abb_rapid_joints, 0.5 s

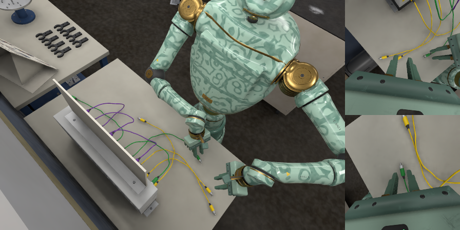R joints 48 4 -81 96 65 -87 37, 337 135 51, 12 40 -91, 96 -28 1, 25. L joints 64 73 -74 121 97 -70 17, 420 276 165, 27 -32 -91, -76 -65 1, 24. Torso joints 422. Base. Camera 715 209 982, -41 -28 -87, -69 72 9
T_ROB_R: MoveAbsJ [47.6,4.0,-80.6,96.1,64.8,-87.4,36.8], vmax, fine, tool0;
T_ROB_R: g_MoveTo 24.6;
T_ROB_L: MoveAbsJ [63.9,73.2,-73.5,120.8,97.3,-69.6,16.8], vmax, fine, tool0;
T_ROB_L: g_MoveTo 24.4;
Set_torso [422.4];
Set_base [0.0,0.0,0.0];

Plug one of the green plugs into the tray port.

T_ROB_R: MoveAbsJ [46.4,2.8,-81.2,92.1,62.8,-84.0,33.6], vmax, fine, tool0;
